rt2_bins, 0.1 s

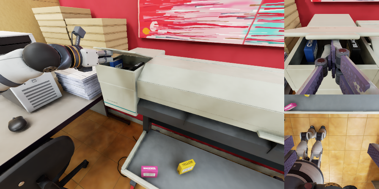R 344 -220 653, 0 0 -100, 0 -100 0, 120. L 490 380 585, 98 0 -21, 0 -100 0, 0. Camera 128 40 710, 74 37 -56, 45 -89 0

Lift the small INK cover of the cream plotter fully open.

0 128 128 128 128 128 128 0 133 128 136 128 127 128 255
